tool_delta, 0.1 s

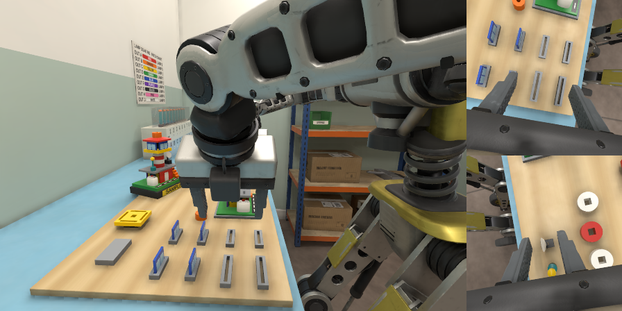R 66 202 789, -3 86 -50, -100 0 5, 36. L -4 151 315, 3 87 50, 100 0 -6, 72. Base. Camera 274, 0 22 98, 100 0 0

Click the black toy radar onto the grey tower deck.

R493500510 L500500500500500500500 B500500500
